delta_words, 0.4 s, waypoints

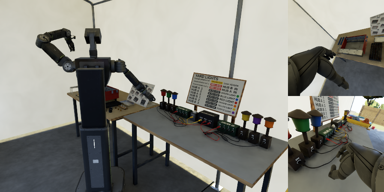R 91 615 1918, 35 88 32, 68 0 -74, 15, tips 14 20 91, 15 59 91, 6 37 62, -8 34 55, -18 33 50. L -741 109 2046, 0 100 0, 4 0 -100, 81, tips 13 10 103, 18 -89 104, 3 -90 105, -11 -90 102, -24 -88 86. Base. Camera 1570, 0 28 96, 100 0 0

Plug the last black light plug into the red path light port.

R left 21 up 24 near 43 ccw 9 open 1t500499499m500500500l500500500 L right 1 B500500500
